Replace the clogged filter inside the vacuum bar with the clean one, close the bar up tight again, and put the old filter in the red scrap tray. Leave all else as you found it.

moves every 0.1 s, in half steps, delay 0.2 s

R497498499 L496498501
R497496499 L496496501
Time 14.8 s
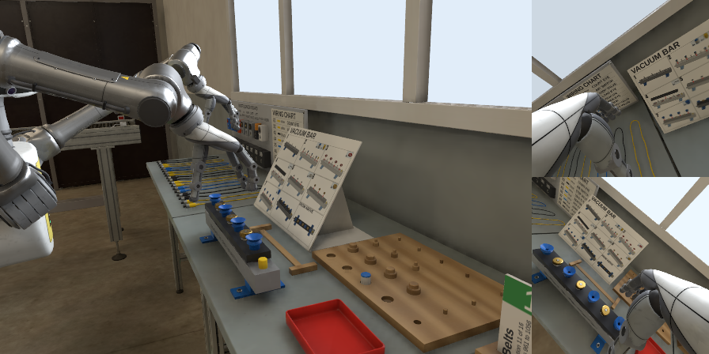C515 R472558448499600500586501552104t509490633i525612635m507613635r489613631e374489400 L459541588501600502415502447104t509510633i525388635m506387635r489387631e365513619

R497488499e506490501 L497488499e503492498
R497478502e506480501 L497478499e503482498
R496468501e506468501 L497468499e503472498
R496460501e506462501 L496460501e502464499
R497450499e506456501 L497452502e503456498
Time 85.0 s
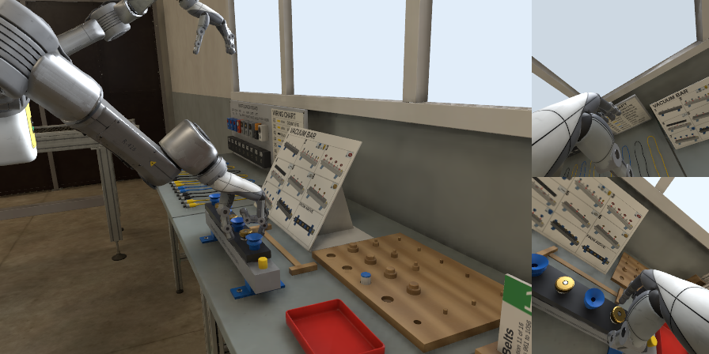C515 R483584455498600502599501517033t513517634i517585635m507547580r489544571e415491382 L459479588501600502415502447104t509510633i525388635m506387635r489387631e365450619

R497498502500552500500
R498498501500552500500
R498498501497552499500
R496498501497554499500
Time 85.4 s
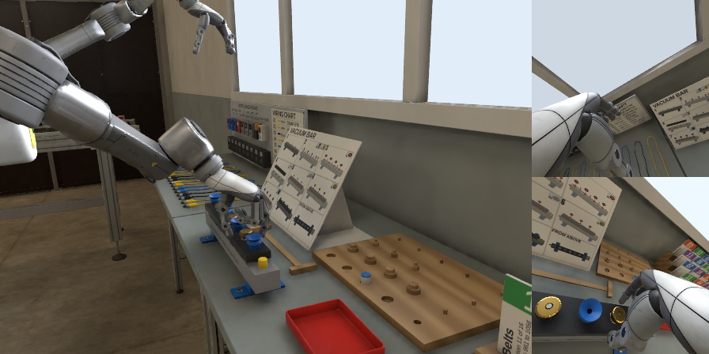C515 R483584455500600503598501481033t513517634i517585635m507547580r489544571e417502384 L459479588501600502415502447104t509510633i525388635m506387635r489387631e365450619

R496498501498556501500
R497498502498558501500
R497498502497548499500
R497498502497526499500
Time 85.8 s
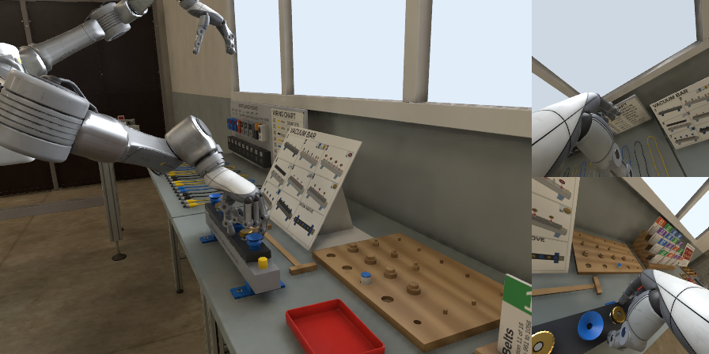C515 R483584455500600503583502444033t513517634i517585635m507547580r489544571e422515389 L459479588501600502415502447104t509510633i525388635m506387635r489387631e365450619

hold
hold
hold
hold
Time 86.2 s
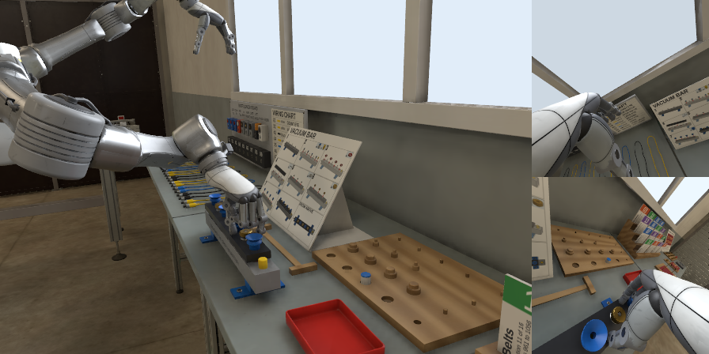C515 R483584455501600502576501435033t513517634i517585635m507547580r489544571e423519391 L459479588501600502415502447104t509510633i525388635m506387635r489387631e365450619

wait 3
Rt500501500i499499500
Rt501504500i500495500
Ri500495500
Rt501504500i500495500
Rt501504500i500496500
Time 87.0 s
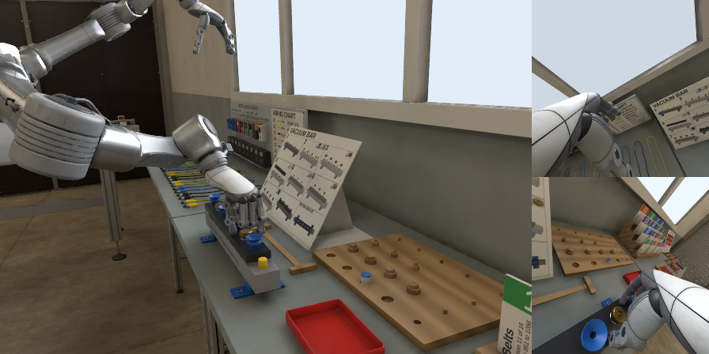C515 R483584455501600502576501435030t513519634i516582635m507547580r489544571e423519391 L459479588501600502415502447104t509510633i525388635m506387635r489387631e365450619

Ri500496500
Rt501504500i500496500
Rt501504500i500496500
Rt501504500i500496500
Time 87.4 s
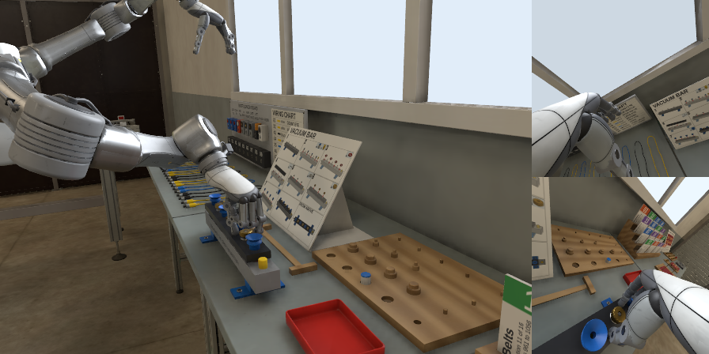C515 R483584455500600502576501435023t514523634i517577635m507547580r489544571e423519391 L459479588501600502415502447104t509510633i525388635m506387635r489387631e365450619

Rt501504500i500496500
Rt501504500i500496500
Rt501504500i500496500
Rt501504500i500495500
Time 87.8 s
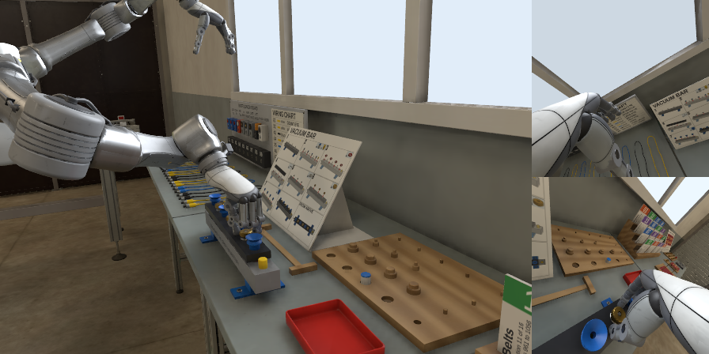C515 R483584455500600502576501435016t515528634i517573635m507547580r489544571e423519391 L459479588501600502415502447104t509510633i525388635m506387635r489387631e365450619

Rt501504500i499500500
Rt500502499i500497499
Rt501506498i501493498m500500499r500500498
Rt501510497i502488497m500500496r500500497
Rt501511497r500500497
Rt500511498i501488497m500500497r500500497
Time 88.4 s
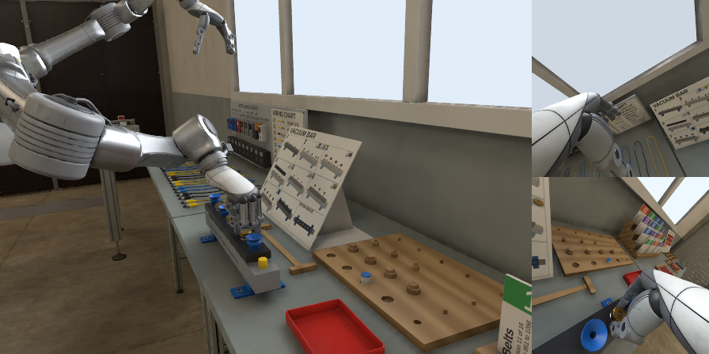C515 R483584455500600502576501435011t515531634i517570635m507547578r489544570e423519391 L459479588501600502415502447104t509510633i525388635m506387635r489387631e365450619

R498496501t501510498i501489497m500500497r500500497
Rt501510498m500500497r500500497
Rt501511497m500500497r500500497
Rt501511497m500500497r500501497
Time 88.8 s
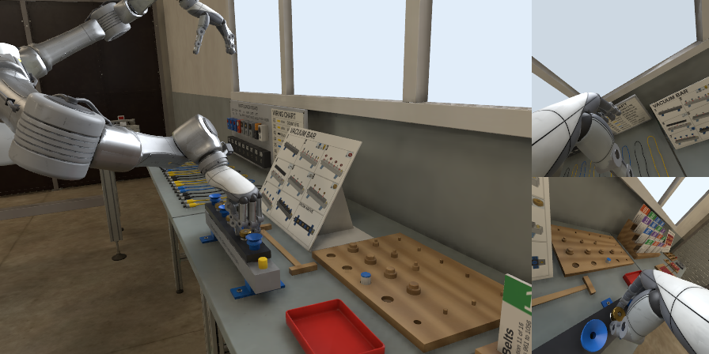C515 R483584455500600502576501435011t515531634i516570635m507548574r489544566e423519391 L459479588501600502415502447104t509510633i525388635m506387635r489387631e365450619

hold
Rt501511497m500500497r500501497
Rt501511497m500500497
Rt501511497r500501498
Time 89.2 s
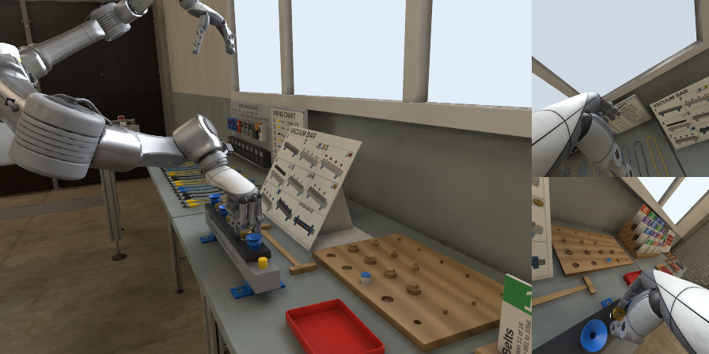C515 R483584455500600502576501435011t515532634i516570635m507548571r489545562e423519391 L459479588501600502415502447104t509510633i525388635m506387635r489387631e365450619

Rt501511497m500501498
Rt501511497r499501499
Rt501511497
Rt501511497
Rt501511497
Rt501511497
Rt501511497
Rt501511497
Rt501511497
Rt501511497
Rt501511497
Rt501511497
Rt501511497
Rt501511497
Rt501511497
Rt501511497
Rt501511497
R497496499500496500500t501511497
R497496499500476500500t501511497
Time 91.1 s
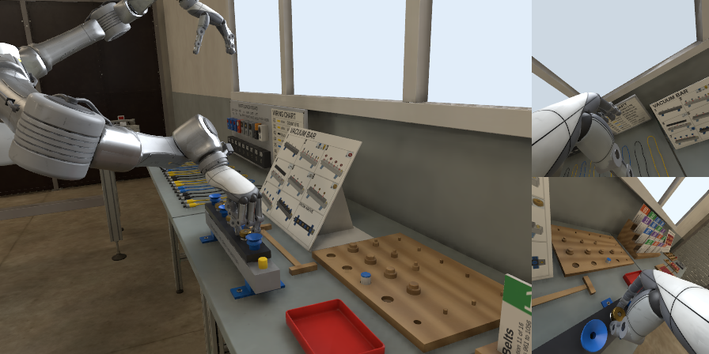C515 R483584455500600502576501435012t515531634i516570635m507549568r488546560e423519391 L459479588501600502415502447104t509510633i525388635m506387635r489387631e365450619

R497498499500456500500t501511497
R497496499500444500500t501511497
R497496499502442499500t501511497
R497496499502444499500t501511497
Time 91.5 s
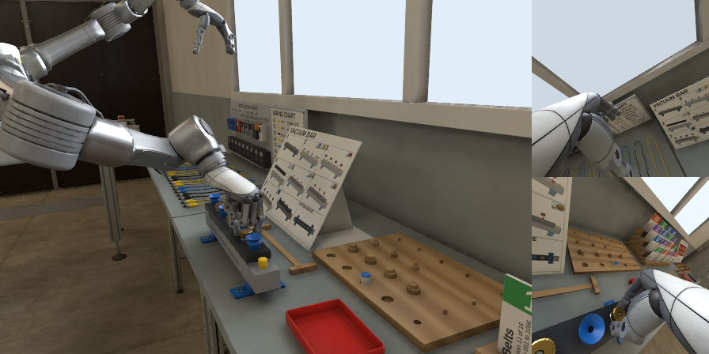C515 R483584455500600501590501457012t515531634i516570635m507549568r488546560e420512387 L459479588501600502415502447104t509510633i525388635m506387635r489387631e365450619

R497496499502444499500t501511497
R497496499502446499500t501511497
R497496499502446499500t501511497
R498496501500446500500t501511497
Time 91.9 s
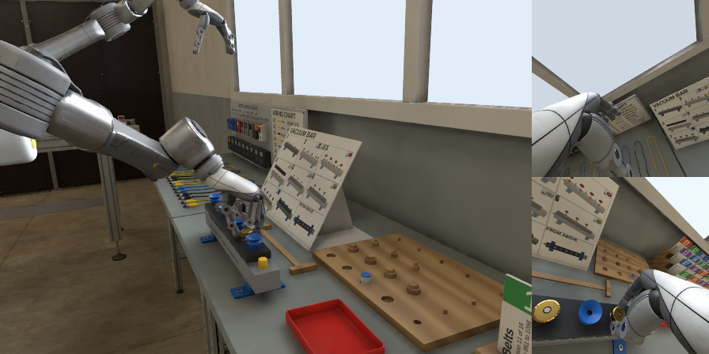C515 R483584455499600501600501495012t515531634i516570635m507549568r488546560e416500382 L459479588501600502415502447104t509510633i525388635m506387635r489387631e365450619

R498496501500446500500t501511497
R497496499502454499500t501511497
R497496499503474501500t501511497
Rt501511497
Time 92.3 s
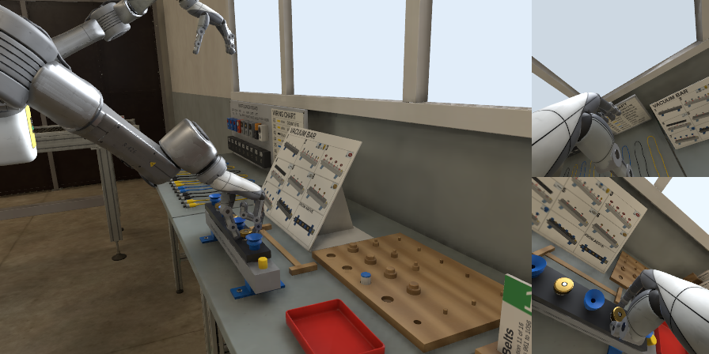C515 R483584455499600501595501530012t515531634i516570635m507549568r488546560e414490382 L459479588501600502415502447104t509510633i525388635m506387635r489387631e365450619

Rt501511497
Rt501511497
Rt501511497
Rt501511497
R496494501t501511497
Rt501511497
Rt501511497
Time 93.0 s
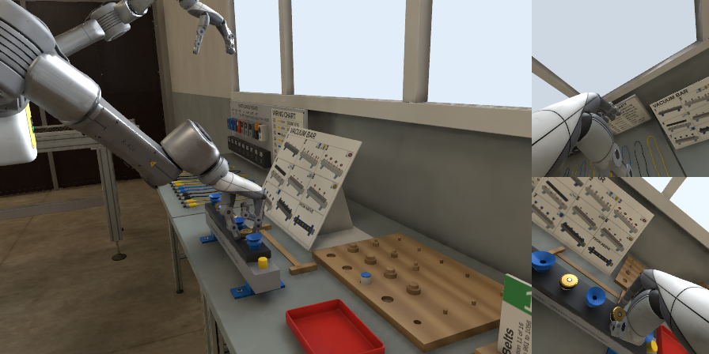C515 R483584455498600501594501534012t515531634i516570635m507549568r488546560e414489382 L459479588501600502415502447104t509510633i525388635m506387635r489387631e365450619

R496496501t501511497
Rt501511497
Rt501511497
Rt501511497
Rt501511497
Rt501511497
R497496499t501511497
Rt501511497
Rt501511497
Rt501511497
Rt501511497
Rt501511497
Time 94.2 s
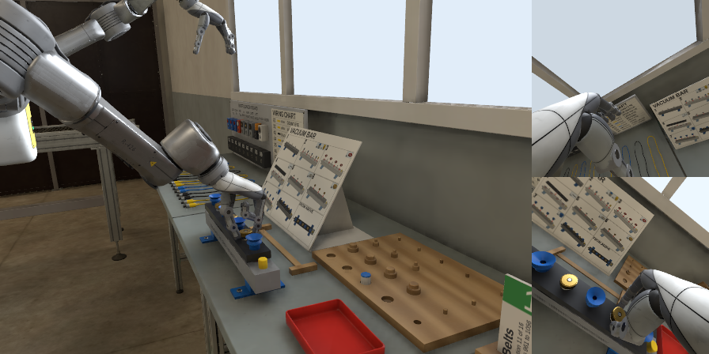C515 R483584455498600502594501534014t515530634i516571636m507549568r488546560e414489382 L459479588501600502415502447104t509510633i525388635m506387635r489387631e365450619

Rt501511497
Rt501511497
Rt501511497
Rt501511497
Rt501511497
Rt501511497
Rt501511497
Rt501511497
Rt500506499i501494499
Rt500501500i500499500
Rt500499500i500501500
hold
Rt500499500i500501500
Ri500501500
Rt499496500i500504500
Rt499492500i500508500m500499505r500498505
Rt498490500i500511500m500499506r501499506
Rt499491500i500509500m500500506r500500507
Rm499500507r500499506
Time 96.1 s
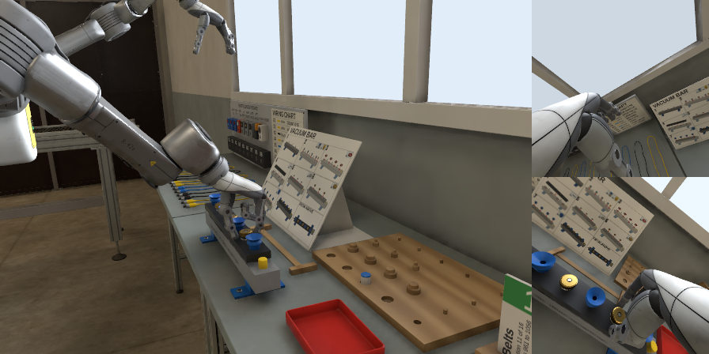C515 R483584455498600501594501534025t514522634i516579636m507547572r489545564e414488382 L459479588501600502415502447104t509510633i525388635m506387635r489387631e365450619

Ri500502500m499500506r500499505
Rm500499505
hold
hold
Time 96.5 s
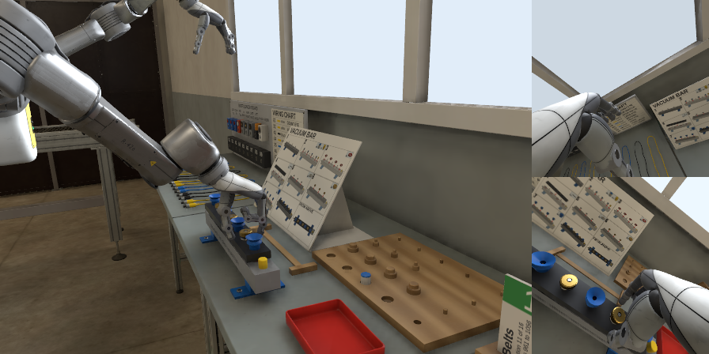C515 R483584455498600501594501534033t513517634i516584636m507547580r489544571e414488382 L459479588501600502415502447104t509510633i525388635m506387635r489387631e365450619

Rr500499501
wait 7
Rt500503500i500496500
Rt501505500i500495500
Ri500495500
Rt501504500i500494500
Rt501504500i500494500
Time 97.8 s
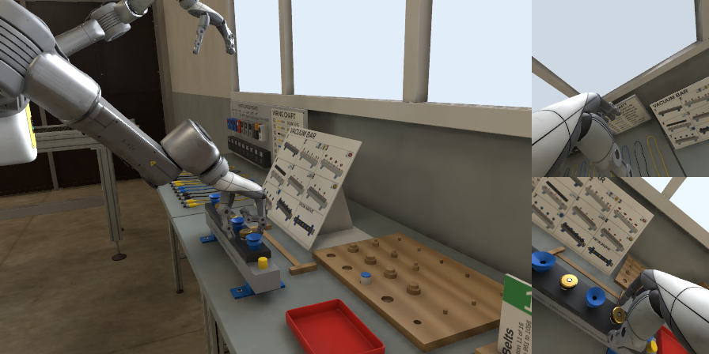C515 R483584455498600501594501534028t513520634i516581636m507547580r489543572e414488382 L459479588501600502415502447104t509510633i525388635m506387635r489387631e365450619

Ri500494500
Rt501504500i500494500
Rt501504500i500494500
Rt501504500i500494500
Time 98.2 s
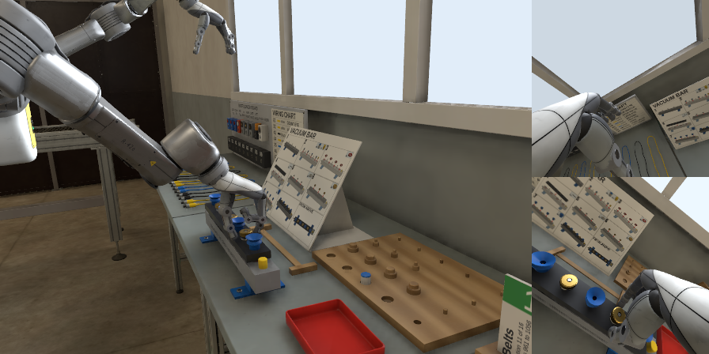C515 R483584455498600501594501534020t514524634i516574636m507547580r489543572e414488382 L459479588501600502415502447104t509510633i525388635m506387635r489387631e365450619

Rt501504500i500496500
R496498501t501504500i500499499
Rt501504500
Rt500501500i500496499
